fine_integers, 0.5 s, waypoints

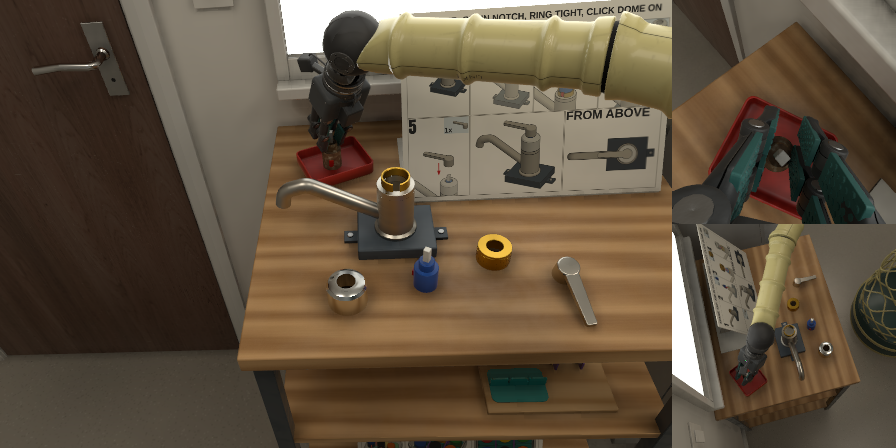R 1049 -4 913, 45 10 -89, 22 -98 0, 21. Camera 272 209 1450, 70 -19 -69, -33 -94 -7
104885,-402,91331,-29874,-3275,-7294,2150

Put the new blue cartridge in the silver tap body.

104920,-417,91057,-29875,-3269,-7278,4368
